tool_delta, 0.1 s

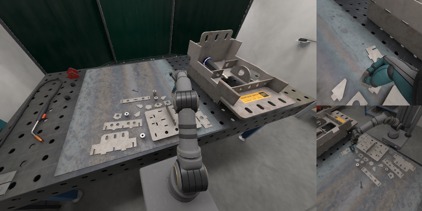R 125 549 670, -49 87 8, 76 39 51, 1, tips 12 31 104, 17 45 106, 3 46 105. Base. Camera 628, 0 73 69, 100 0 0

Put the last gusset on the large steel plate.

R519515532498511525499t502513496i500491497m501496498 B500500500
